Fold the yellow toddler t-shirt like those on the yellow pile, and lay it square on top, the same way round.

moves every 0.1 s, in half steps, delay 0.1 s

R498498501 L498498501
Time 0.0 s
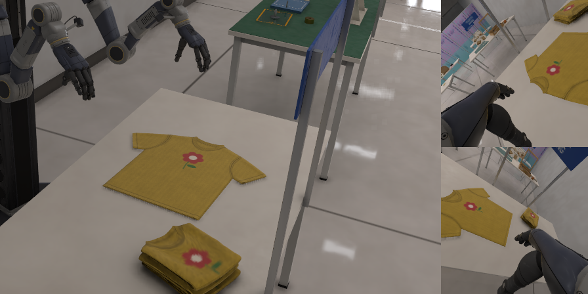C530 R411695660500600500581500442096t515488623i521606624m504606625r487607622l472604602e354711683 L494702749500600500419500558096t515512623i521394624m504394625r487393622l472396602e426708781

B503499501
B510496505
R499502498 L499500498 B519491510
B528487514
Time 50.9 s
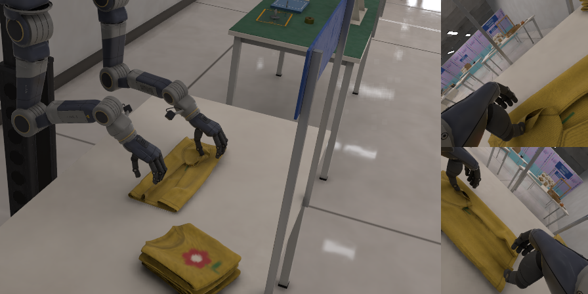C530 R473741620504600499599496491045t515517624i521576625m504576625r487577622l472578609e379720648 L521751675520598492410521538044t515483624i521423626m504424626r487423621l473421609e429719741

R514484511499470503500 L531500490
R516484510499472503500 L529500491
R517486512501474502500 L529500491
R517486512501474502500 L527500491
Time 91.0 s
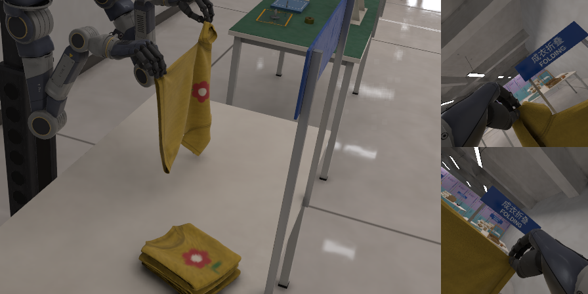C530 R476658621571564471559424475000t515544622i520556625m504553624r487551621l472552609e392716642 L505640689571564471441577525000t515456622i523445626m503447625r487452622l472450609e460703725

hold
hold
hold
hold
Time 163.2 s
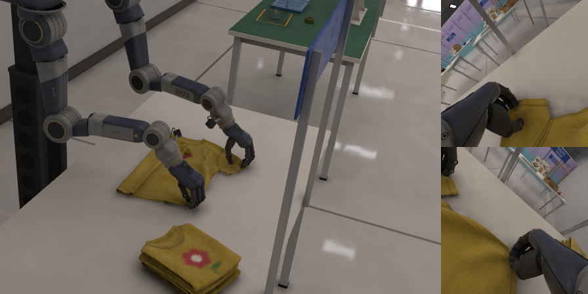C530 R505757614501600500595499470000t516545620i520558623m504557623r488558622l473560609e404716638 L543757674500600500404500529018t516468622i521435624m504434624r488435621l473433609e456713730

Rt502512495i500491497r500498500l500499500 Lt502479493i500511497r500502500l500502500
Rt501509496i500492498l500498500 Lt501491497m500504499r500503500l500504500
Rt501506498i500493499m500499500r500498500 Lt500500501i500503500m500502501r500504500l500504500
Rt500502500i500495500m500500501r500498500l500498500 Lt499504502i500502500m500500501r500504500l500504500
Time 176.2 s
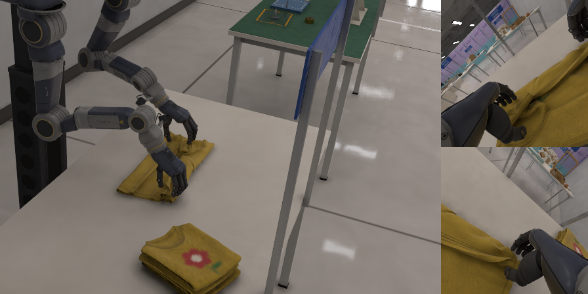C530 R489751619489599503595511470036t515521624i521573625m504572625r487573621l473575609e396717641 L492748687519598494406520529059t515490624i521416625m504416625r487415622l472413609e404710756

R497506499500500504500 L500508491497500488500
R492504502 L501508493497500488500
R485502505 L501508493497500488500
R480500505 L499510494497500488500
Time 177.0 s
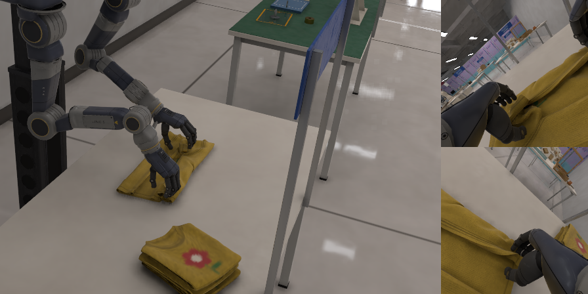C530 R482752621487599503595513470036t515521624i521573625m504572625r487573621l473575609e390717643 L493751683535593490411537527059t515490624i521416625m504416625r487415622l472413609e401708757

R481502507 L507500497
R483502506 L507500497
R482502504 L508500498
R480502505 L508500498
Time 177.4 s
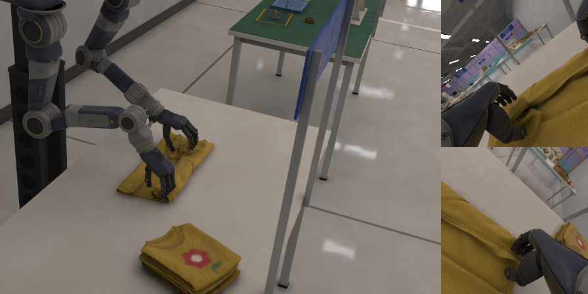C530 R479753622487599503595513470036t515521624i521573625m504572625r487573621l473575609e387717644 L495752683536593489411537527059t515490624i521416625m504416625r487415622l472413609e403709756

R480500505 L508500498
R481498507 L508500498
R480498505 L508498498
R478498506 L508498498
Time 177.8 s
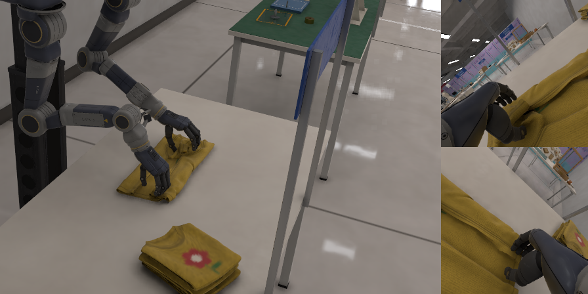C530 R474753623487599503595513470036t515521624i521573625m504572625r487573621l473575609e383716646 L497752682536593489411537527059t515490624i521416625m504416625r487415622l472413609e404710755

R479498508 L507500497
R483498506 L507500497
R487494504 L510498497
R488488503501500502500 L510498497
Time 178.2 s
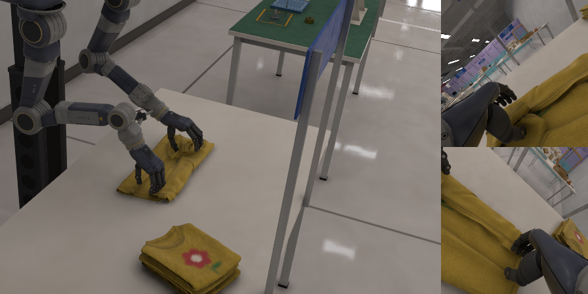C530 R471753624487599503595513470036t515521624i521573625m504572625r487573621l473575609e379716647 L499752681536593489411537527059t515490624i521416625m504416625r487415622l472413609e407711754

R490482503 L510500497
R493476503 L510500497
R495474503 L508498498
R496482502 L504498500
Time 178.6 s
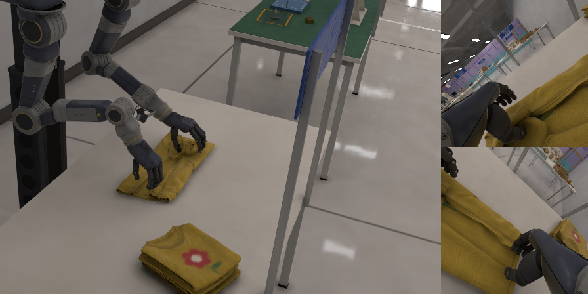C530 R469748625487599504594514470036t515521624i521573625m504572625r487573621l473575609e379716647 L502752680536593489411537527059t515490624i521416625m504416625r487415622l472413609e409712753

hold
hold
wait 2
L500494500502500508500
L502488499505500515500
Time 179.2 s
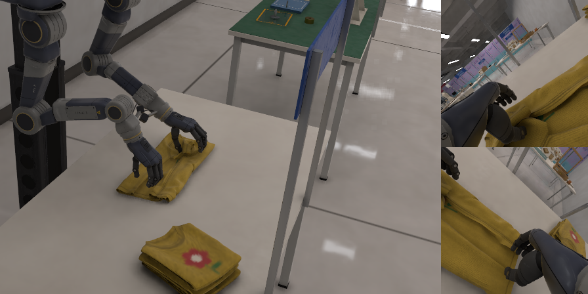C530 R469747625486599504594514470036t515521624i521573625m504572625r487573621l473575609e380716647 L502752680535593490411536527059t515490624i521416625m504416625r487415622l472413609e410712752

L502486499504500518500
L501490497504500518500
L502492499506500517500
R498498501 L500492500504500518500
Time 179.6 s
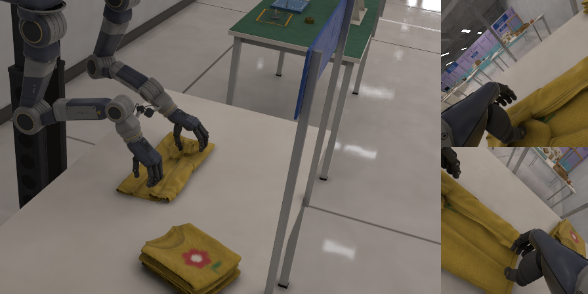C530 R469747625486599504594514470036t515521624i521573625m504572625r487573621l473575609e380716647 L503749680522597494407523528059t515490624i521416625m504416625r487415622l472413609e416714749

L500496500504500518500
L500500500504502518500
L500502500505502520500
L500502500507500519500
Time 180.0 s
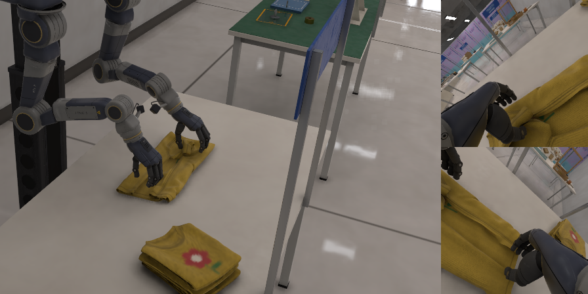C530 R469747625486599504594514470036t515521624i521573625m504572625r487573621l473575609e380716647 L502749680508600497405509530059t515490624i521416625m504416625r487415622l472413609e422716746

L498504501507500519500
L496504502505500520500
L495502503503500516500
L490502503503498512500
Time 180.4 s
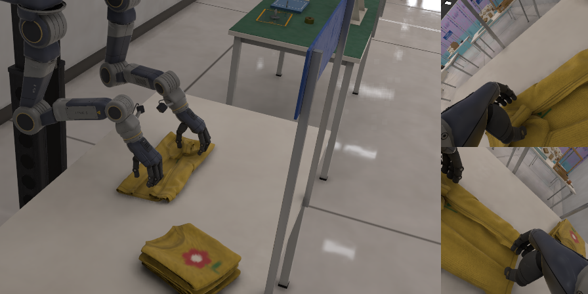C530 R469747625486599504594514470036t515521624i521573625m504572625r487573621l473575609e380716647 L501750680493600502405493530059t515490624i521416625m504416625r487415622l472413609e429717743

L483500506502498508500
L476500510503500505500
L469500510502500504500
L467500509
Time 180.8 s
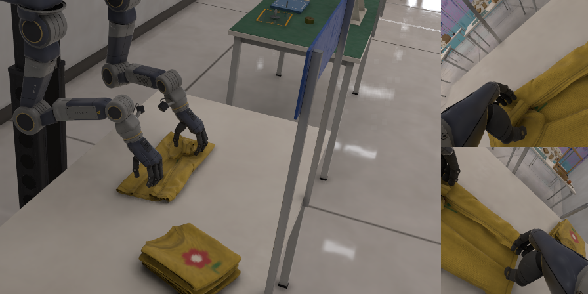C530 R469747625486599504594514470036t515521624i521573625m504572625r487573621l473575609e379716647 L497751682488599504405487529059t515490624i521416625m504416625r487415622l472413609e427717744

L469498510501500502500
L469498510
L469500509
L469500509
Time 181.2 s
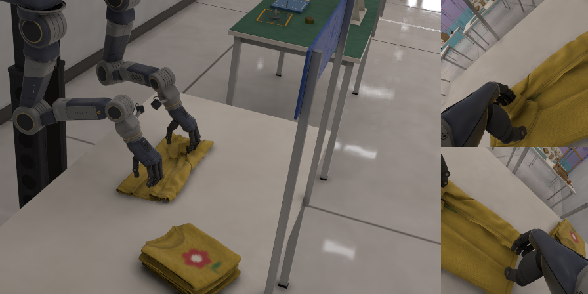C530 R469747625486599504594514470036t515521624i521573625m504572625r487573621l473575609e380716647 L490751684487599504405486529059t515490624i521416625m504416625r487415622l472413609e421716747

L469500510
L469500510
L470500512
L472500511
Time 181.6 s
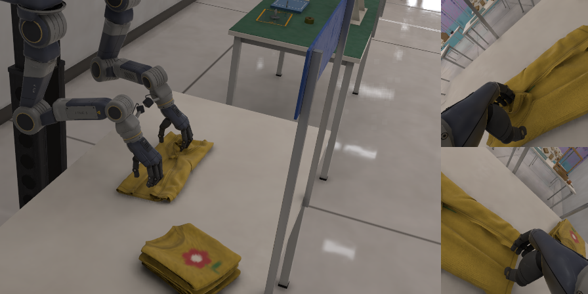C530 R469747625486599504594514470036t515521624i521573625m504572625r487573621l473575609e380716647 L484751686487599504405486529059t515490624i521416625m504416625r487415622l472413609e415714750

L471500509
L473498509
L478498509
L479496508
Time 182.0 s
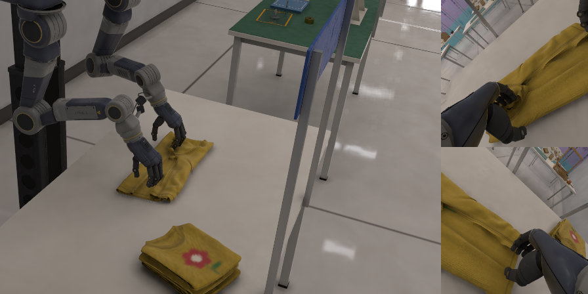C530 R469747625486599504594514470036t515521624i521573625m504572625r487573621l473575609e380716647 L478751688487599504405486529059t515490624i521416625m504416625r487415622l472413609e410712753

L482490509
L486482507
L487478506
L489476505
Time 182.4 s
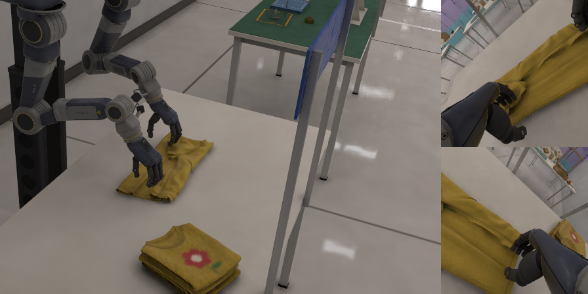C530 R469747625486599504594514470036t515521624i521573625m504572625r487573621l473575609e380716647 L475748690487599504405486529059t515490624i521416625m504416625r487415622l472413609e408711754

L493484503
hold
hold
R506494504501494497500t500496500i500504500m500504500r500504500l500504500 L499498503499506498500t500494500i500505500m500504500r500504500l500505500
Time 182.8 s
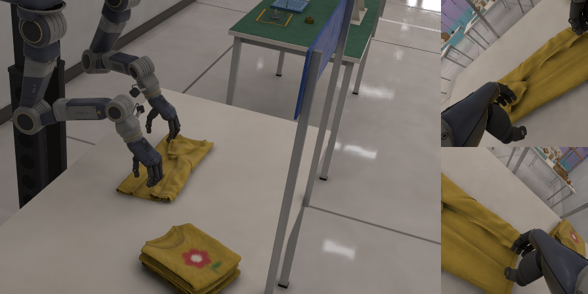C530 R469747625486599504594514470036t515521624i521573625m504572625r487573621l473575609e380716647 L474745690487599504405486529059t515490624i521416625m504416625r487415622l472413609e408711755

R514490506500488496500 L501496506499510498500m500505500r500505500l500506500
R518488509500484496500i500503500 L501494506497514499500t500494500i500506500r500505500l500506500
R520486510500482496500 L502494508497516499500t500496500i500504500m500505500r500505500l500503500
R523484511499482494500 L500494509498518496500i500502500m500501500
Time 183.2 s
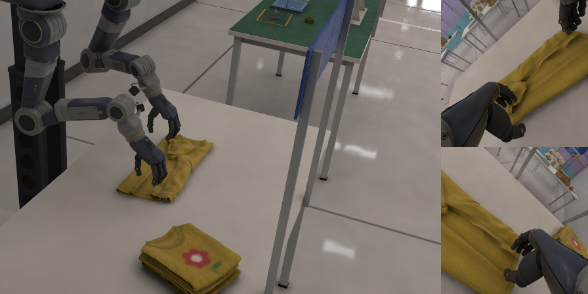C530 R473745626489599503597511479044t515518624i521576625m504576625r487577621l473579609e383716646 L474744691488599504408487537049t515485624i521421625m504420625r487420622l472420609e406710756

R525484515499480494500 L500494509498518496500t501488499i500506500m500503500
R527484520499476494500 L501494511496520497500t500498500i500501500m500501500
R528484522501474493500 L503494510496522497500t501490499i500506500m500504500
R530484525501474493500 L503496510497524495500t500506500i500498500m500501500
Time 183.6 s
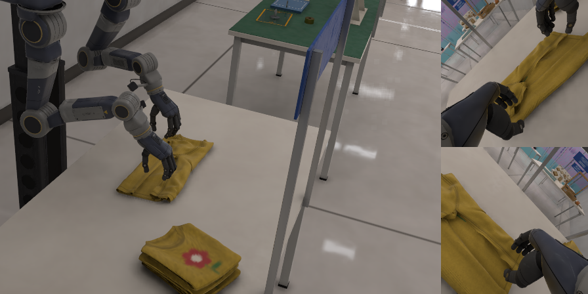C530 R479742629493600501600507496044t515518624i521576625m504576625r487577621l473579609e388717644 L475743693491599504414490551038t515478624i521425625m504423625r487423622l472421609e403709757

R529486528500472491500 L502496513497526495500
R527488533500470491500 L502496513496526497500t499507501
R528490540501470493500 L503494512496528495500
R529494546500468496500 L503496512496530495500
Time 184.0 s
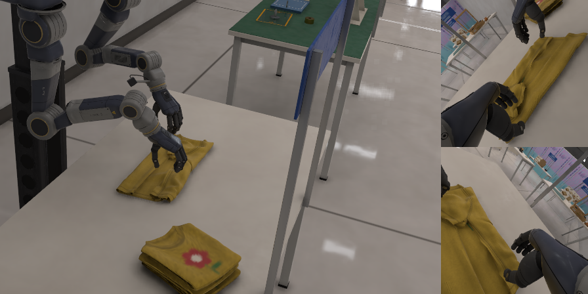C530 R486739636499600500598501518044t515518624i521576625m504576625r487577621l473579609e393717642 L476743695494600503426494567043t515482624i521424625m504424625r487423622l472421609e401708758

R530494552499466498500 L503498512497530495500
R533494559500466500500 L503500512498530496500
R535496563500466500500 L503500512496530497500
R535496568502464499500 L503498510496530497500
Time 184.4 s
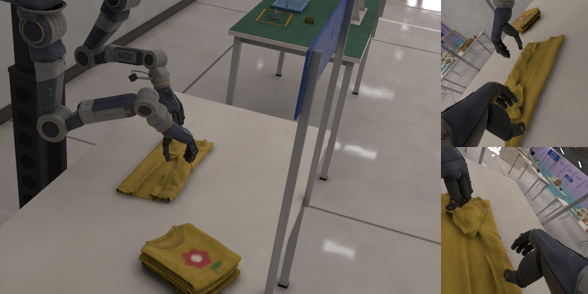C530 R494738648500600500590500543044t515518624i521576625m504576625r487577621l473579609e403716639 L478742698498600502443498582044t515483624i521424625m504424625r487423622l472421609e402708758

R535496568502464499500 L504498509498528496500
R532496567500466500500 L504500509499526498500
R531498565499466498500 L504502509500524500500
R530500561501466497500 L505504506500522500500
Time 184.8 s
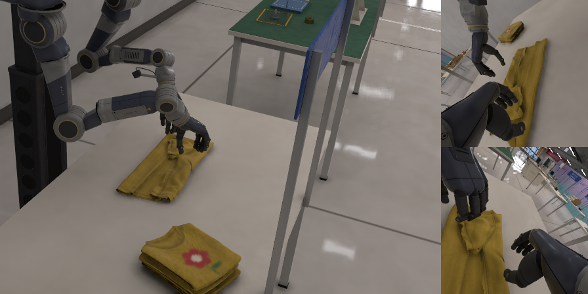C530 R502738663499600499575501566044t515518624i521576625m504576625r487577621l473579609e415713638 L479742700500600500462500593044t515483624i521424625m504424625r487423622l472421609e406710756

R525500557502470499500 L505506506500520500500
R521502552502474499500 L505506506500520500500
R515504550502478499500 L505506506500520500500
R513508549500482500500 L504506505500520500500
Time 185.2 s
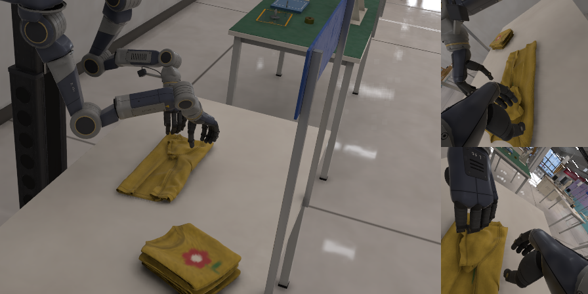C530 R509739675500600500558500581044t515518624i521576625m504576625r487577621l473579609e425709638 L481744701500600500478500597044t515483624i521424625m504424625r487423622l472421609e410712753

R512514548500482500500 L504506503500518500500
R508516545501482497500 L504508503500518500500
R505516542501484497500 L506508504500516500500
R502518537500486500500 L504508503500514500500
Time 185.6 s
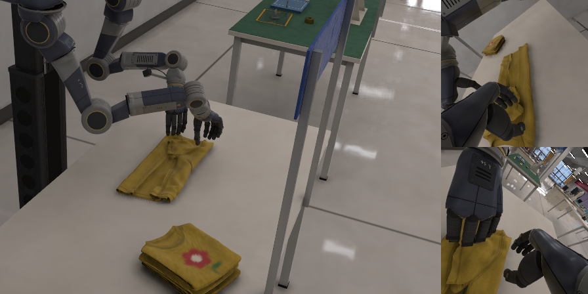C530 R511742685500600500547500589044t515518624i521576625m504576625r487577621l473579609e431706641 L482745702500600500492500600044t515483624i521424625m504424625r487423622l472421609e414714750

R501518535500488500500 L503506501500514500500
R499518530502488499500 L503506501500514500500
R499516525502488499500 L503506501500512500500
R497514521500490500500 L503506501502510499500
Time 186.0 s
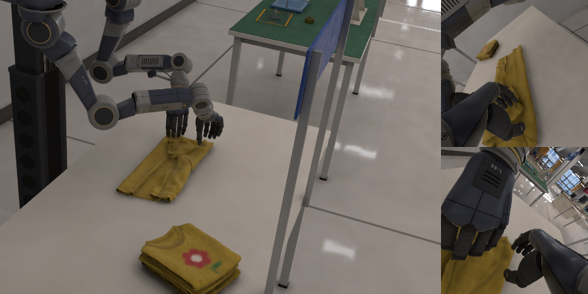C530 R512746693500600500538500593044t515518624i521576625m504576625r487577621l473579609e434704643 L484747702500600500502500600044t515483624i521424625m504424625r487423622l472421609e417715748

R496510520500492500500 L503502501502508499500
R499504512 L500502500
hold
hold
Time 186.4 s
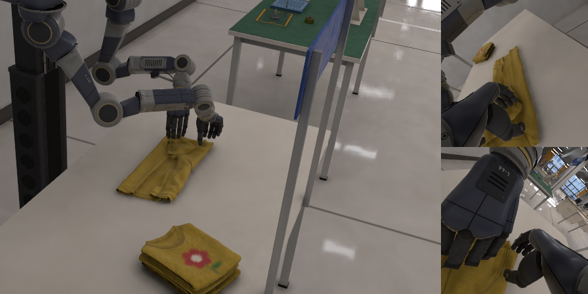C530 R512748696500600500533500594044t515518624i521576625m504576625r487577621l473579609e436703644 L484748703500600500507500600044t515483624i521424625m504424625r487423622l472421609e419715747

hold
L497498499
hold
R496500497
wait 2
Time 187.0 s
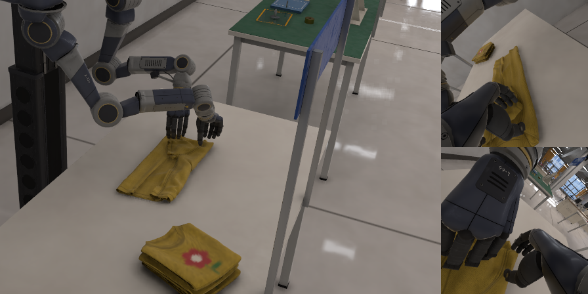C530 R512748696500600500533500594044t515518624i521576625m504576625r487577621l473579609e435703644 L484748703500600500507500600044t515483624i521424625m504424625r487423622l472421609e419715747

hold
R498502501 L498502501
R498506501 L497506504
R497508499 L498510505
R497510499 L499512507
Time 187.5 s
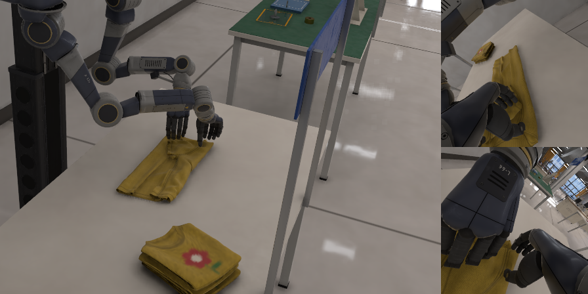C530 R512750696500600500533500594044t515518624i521576625m504576625r487577621l473579609e435703644 L484749703500600500507500600044t515483624i521424625m504424625r487423622l472421609e418715747

R497514499 L498514505
R499516498 L497516504
R497516499 L498516501
R497514499 L498516501
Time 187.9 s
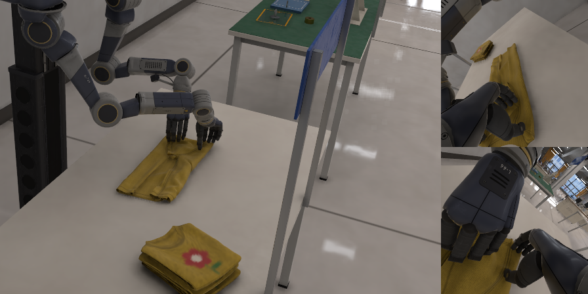C530 R512753696500600500533500594044t515518624i521576625m504576625r487577621l473579609e435703645 L485753704500600500507500600044t515483624i521424625m504424625r487423622l472421609e417715747

R497514499 L497514499
R498512501 L497512499
R498510501 L497510499
R497506499 L497508499
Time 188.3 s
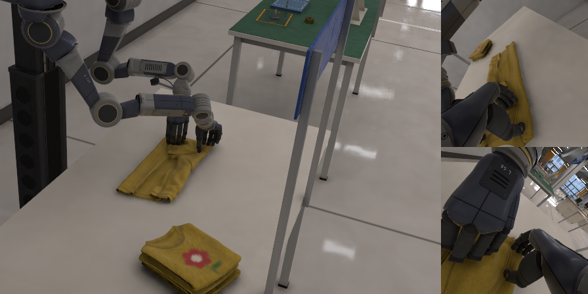C530 R512756696500600500533500594044t515517624i521576625m504576625r487577621l473579609e435703645 L484756704500600500507500600044t515483624i521424625m504424625r487423622l472421609e417715748

R497504499 L498508501m500499501
hold
R497504499 L498506501i500499501
Rm500501501 Lm500498501
Li500498501
Lm500497501
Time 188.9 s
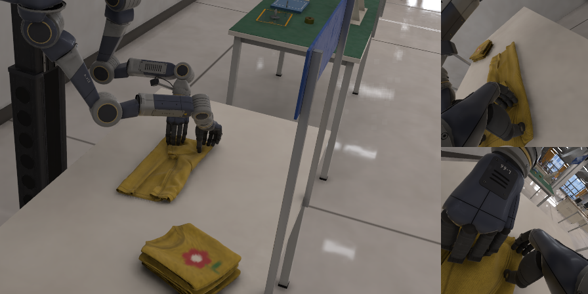C530 R512756696500600500533500594044t515517624i521576625m504576625r487577621l473579609e435703645 L484756704500600499507501600043t515483624i521425625m504425625r487423622l472421609e417715748

Rt500505500i500496500m500496500r500496500l500496500 Lt500495500i500504501m500503501r500504500l500505500
R497506499i500495500m500495500r500495500 Lt500494500i500505500m500504500r500505500l500506500
Rt500505500i500495500m500495500l500496500 Li500506500m500505500r500505500l500506500
Rt500505500i500495500m500495500r500495500l500495500 Lt500495500m500505500r500505500l500505500
Rt500505500 Lt501494499i500505499m500501500r500506500l500506500
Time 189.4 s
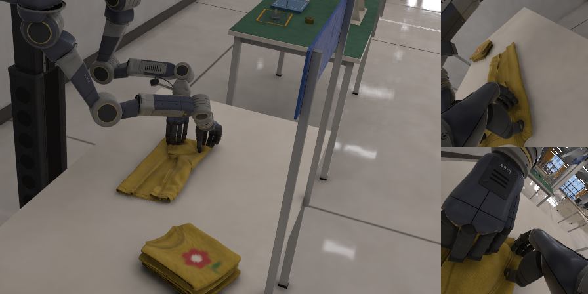C530 R512756696500600500533500594035t515520625i521571625m504570625r487572621l472574609e435703645 L484756704500600499507501600034t515478625i521429626m504429625r487429622l472427609e417715748

Rt500502500i500499500m500501500r500496500l500496500 L498506505t502482496i500511498m500504499r500506500l501506500
Rt501512498i500494499m500497500r500494500l500494500 Lt503473491i500517496m500507498r500505500l501505500
Rt502523494i499488497m500494499 Lt502479493i500514496r500504500
R497506499t502525492i499487496m500493498r500496500l500496500 Lt500492498i500507499r500504500l500504500
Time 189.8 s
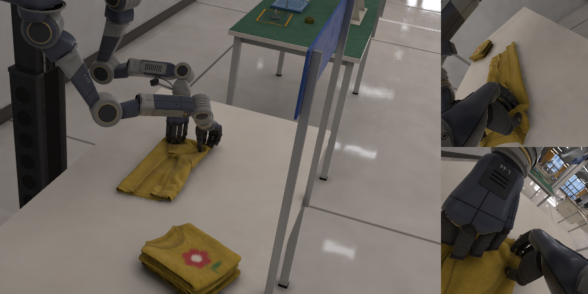C530 R512756696500600500533500594021t516530623i521565625m504567625r487565621l472567609e435703645 L484756704500600500507500600005t516457619i521440623m504436624r487436622l473434609e417715748

Rt501515495i499491498m500495499r500496500l500496500 Lt500503502i499502500m500501501r500504500l500504500
Rt500502500i500497500r500496500l500496500 Lt499506503i499501501
Rt499496502i500499501m500499501 Lt500506502r500503500l500503500
Rt499495503i500500501r500497500l500497500 Lt500506502r500503500
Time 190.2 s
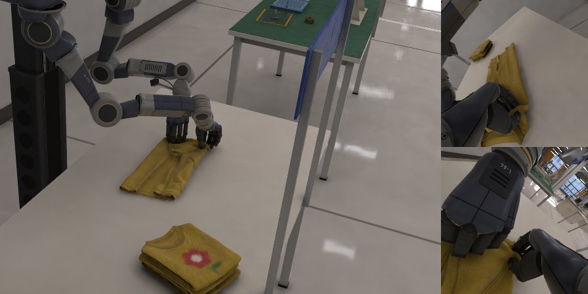C530 R512757696500600500533500594007t517539621i520560624m504563624r487561621l472563609e435703645 L484756704500600500507500600008t515462622i520440624m504437624r487439622l473438609e417715748

Rt500503500i500496499m500497500r500497500l500497500 Lt501497499i500504499m500502500l500502500
Rt501515495i500490497m500494499 Lt502486495i500509497m500505499
Rt502522490i500486495m500492498r500498500l500498500 Lt503477490i500513495m500507498r500501500
Rm500493498r500498500l500498500 Lt503479491m500506498r500501500l500501500
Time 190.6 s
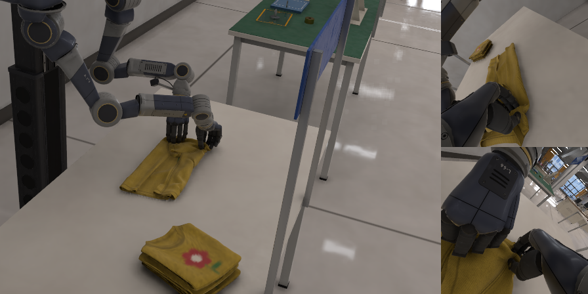C530 R512757696500600500533500594003t517541621i521558624m504559624r487558621l472560609e435703645 L484756704500600500507500600002t515458621i521443624m504440624r487442622l473440609e417715748

Rt502520491i499487495m501493498r500498500 Li499512496m500506499r500502500l500502500
Ri499486495r500498500l501498500 Li499513496
Rt501520491i499485495m501493498r500498500l501498500 Lt503481491i499514495m501507498r500503500l500502500
Rr500498500l500498500 Lt503480491i499515495l500502500
Rt502521490i499484494m500493497r500498500l500498500 Li499515494m501507497r500503500l500502500
Rt502522490m500492497r500498500l500498500 Lt503479490l500502500
Li500516494m500507498l500502500
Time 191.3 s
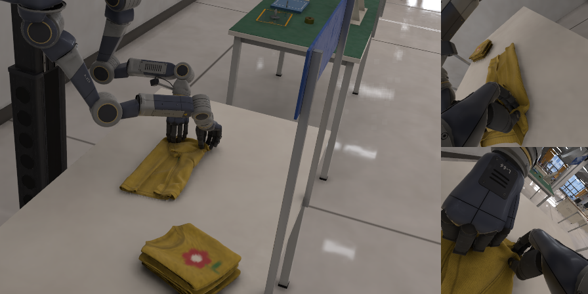C530 R512756696500600501533499594002t517541622i520558625m504557624r487553621l472555609e435703645 L484756704500600500507500600001t515458621i520443625m505442624r487445622l472444609e417715748

hold
Rt502523489i500483494r500499500l500499500 Lt503478490r500502499
R498502496 L498502501m500508497l500501500
R498494496m500492497 L497494499
R497484495r500499500l500499500 L496486497t503477489i498517493r500502500l500501500
R497476495t501524489i498483493m500491497 L496478495m501508497l500501500
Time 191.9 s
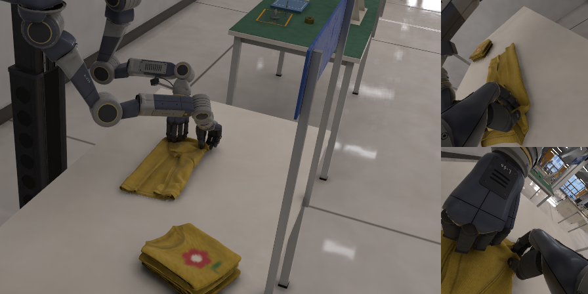C530 R512755696500600500533500594002t517541622i522557625m504557625r487552621l472554609e435703645 L484755704500600500507500600000t516458622i521443625m504443625r487447622l472446609e417715748

R495470494r500499500 L495470494i499518493
R494466492r500499500l500499500 L493466490t504477489
R495464489t502525488i498482493m501491496r500499500 L494466487r500502500l500501500
R495462485r500499500l500499500 L496466487t503476488m500508496
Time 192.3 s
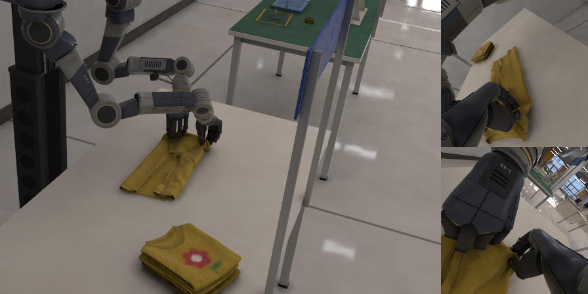C530 R512749694500600500533500594001t517541622i521558626m503556625r487551622l472553609e434703643 L484748702500600500507500600000t516458622i521443626m505443625r487448622l472447609e418715747

R496464482r500499500 L495466485i498518492
R493468481i500481492l500499500 L493466481
R493470481t502526488m501491496r500499500 L493470481
R491474482 L491476482
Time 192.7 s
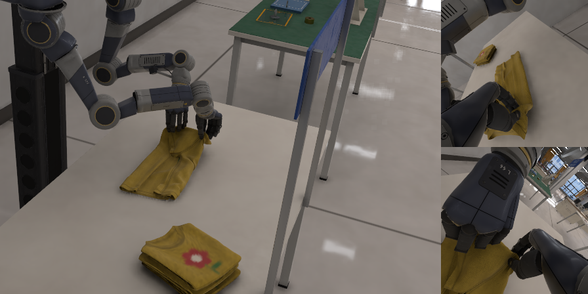C530 R511741690500600500533500594001t517541623i521557626m504556625r487550622l472552609e434704642 L483741699500600500507500600000t514458622i517443625m504444625r487449622l472447609e421716746

R492478484 L492480484
R494484487 L495482485
R496490491 L497488488
R497496495
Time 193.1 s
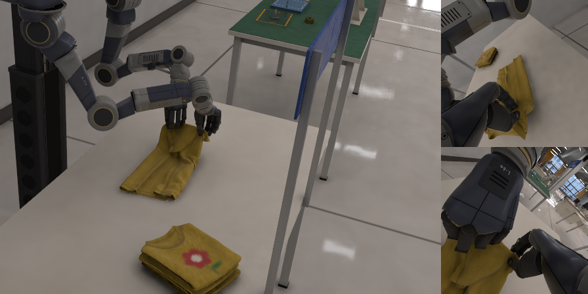C530 R510737687500600500533500594001t517541623i522557626m504556626r487550622l472552609e433704640 L482737695500600500507500600000t514458622i517443625m504444625r487449622l472447609e422716745

hold
hold
hold
R495492494 L495494494
R493486486 L494488487
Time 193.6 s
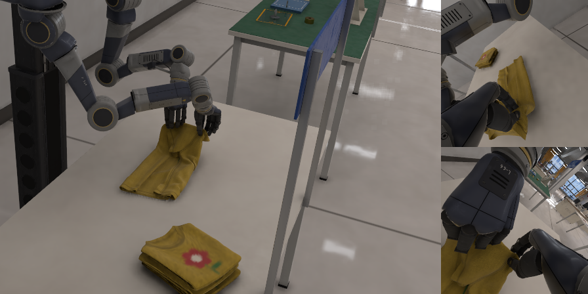C530 R510737687500600500533500594001t517541623i522557626m504556626r487550622l472552609e433704640 L482737695500600500507500600000t514458622i517443625m504444625r487449622l472447609e422716745

R491484482 L491484482
R492482479 L490482476
R490480474 L489480472
R489482472 L488480470
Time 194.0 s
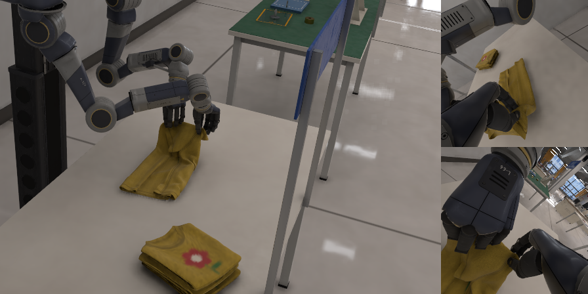C530 R508733683500600500533500594001t517541623i522557626m504556626r487550622l472552609e432705638 L480733691500600500507500600000t514458622i517443625m504444625r487449622l472447609e425716744

R487484469 L487482469
R485484465 L488486466
R484488459 L485488460
R484490457 L484490457
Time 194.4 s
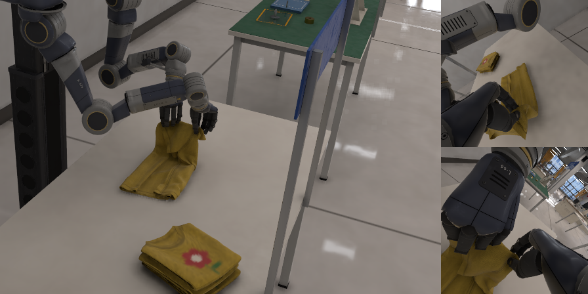C530 R505730675500600500533500594001t517541623i522557626m504556626r487550622l472552609e430706636 L478730683500600501507499600000t514458622i517443625m504444625r487449622l472447609e427717743

R482490453 L483490455
R483490451 L484492452
R483494451 L483496451
R484498452 L481500451
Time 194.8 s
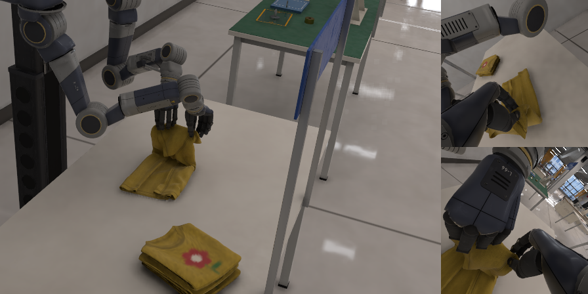C530 R502728665500600500533500594001t517541623i522557626m504556626r487550622l472552609e427707633 L474728673500600501507499600000t514458622i517443625m504444625r487449622l472447609e431717740

R484506452 L481506451
R481510451 L481510451
R482514453 L482514453
R483518455 L483516455
